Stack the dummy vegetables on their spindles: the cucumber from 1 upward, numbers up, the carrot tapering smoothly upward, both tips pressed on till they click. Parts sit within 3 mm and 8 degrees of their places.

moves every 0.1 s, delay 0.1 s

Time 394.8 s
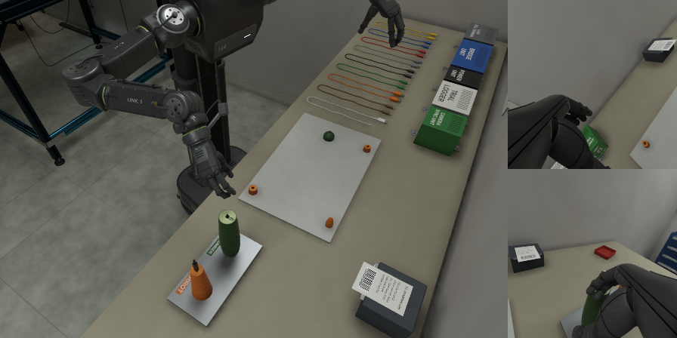C548 R488656381549587499505496400043t512511605i520567606m506567605r492534555l482533550e397626437 L583614471500600500429500570081t513510603i518411604m503410605r489410602l476412586e574575563

R524541561502478502500
R522547557502479502500
R520553552502480501500
R517556544502481501500
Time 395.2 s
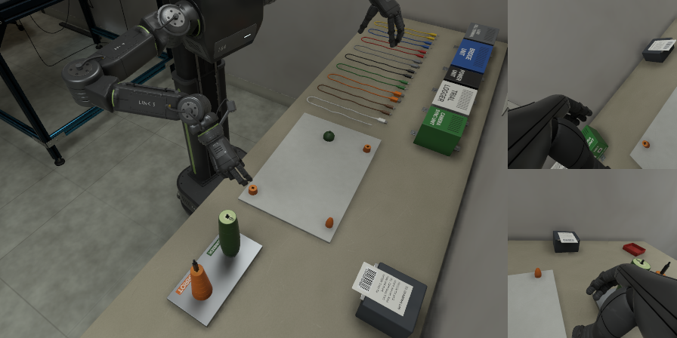C548 R495669399545588512528498404043t512511605i520567606m506567605r492534555l482533550e395627438 L583614471500600500429500570081t513510603i518411604m503410605r489410602l476412586e574575563

R512558534502484501500
R508554523501488500500e509517497
R504545513
R502532507500496500500
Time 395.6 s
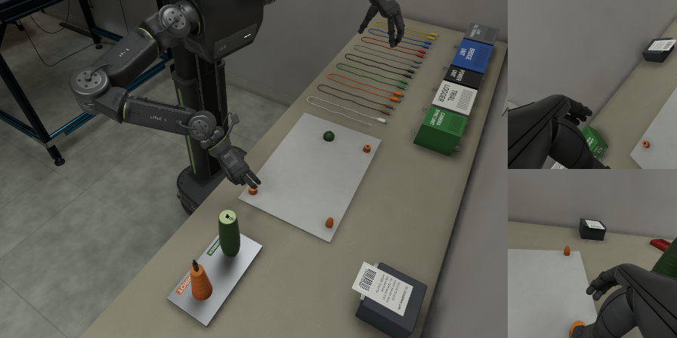C548 R499687409542588520544500410043t512511605i520567606m506567605r492534555l482533550e398632437 L583614471500600500429500570081t513510603i518411604m503410605r489410602l476412586e574575563

R500518504
hold
hold
hold
